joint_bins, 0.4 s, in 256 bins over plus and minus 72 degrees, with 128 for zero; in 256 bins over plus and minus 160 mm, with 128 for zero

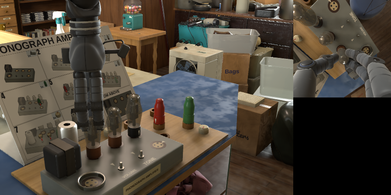R joints 118 12 -115 98 -65 28 44, 732 76 146, -6 4 -100, -67 74 7, 15, tips 0 -19 175, 15 17 178, -15 20 178. Torso joints 629. Camera 244 540 458, 55 -75 -37, -80 -60 0

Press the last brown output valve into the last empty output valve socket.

128 128 128 128 128 128 128 36 128 103 139 128 150 136 128 150 136 128
